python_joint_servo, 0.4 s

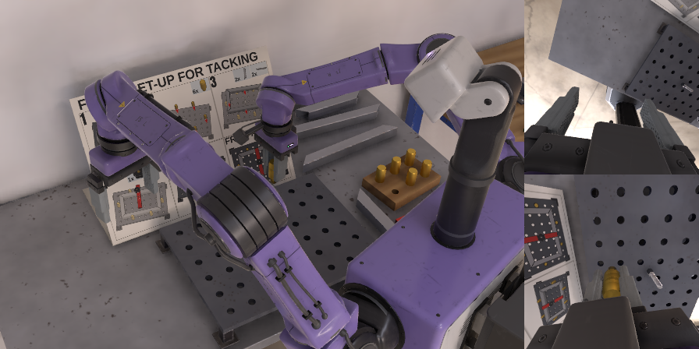R joints 118 28 55 88 92 85 -59, 547 -141 167, -1 -1 -100, -99 13 1, 24. L joints 161 18 13 85 8 -96 40, 519 275 376, 0 0 -100, 0 -100 0, 94. Torso joints 746. Base. Camera -244 767 1226, 50 -55 -66, -72 -69 3
right.servo_j([2.054, 0.486, 0.953, 1.538, 1.600, 1.491, -1.033])
right.gripper.move(0.024)
left.servo_j([2.811, 0.308, 0.225, 1.485, 0.138, -1.670, 0.695])
left.gripper.move(0.094)
torso.move(0.746)
base.move(0.000, 0.000, 0.000)

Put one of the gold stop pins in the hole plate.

right.servo_j([1.888, 0.138, 1.016, 1.092, 1.645, 1.548, -1.105])
right.gripper.move(0.000)
left.servo_j([2.812, 0.308, 0.226, 1.485, 0.139, -1.671, 0.695])
